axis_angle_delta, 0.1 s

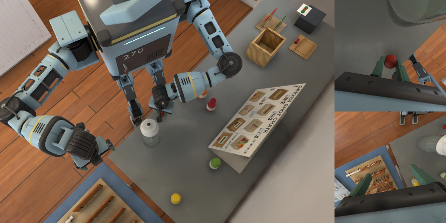R 441 -357 292, 0 0 -100, -16 99 0, 108. L 306 -27 42, 0 0 -100, -73 -69 0, 31. Base. Camera 720 -220 1219, -32 17 -93, 47 88 0

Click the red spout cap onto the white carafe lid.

left position: 0.0 0.0 2.5; rotation: 0.70 0.70 -0.09 0.1; gripper: 0.0
base: 0.0 0.0 0.0
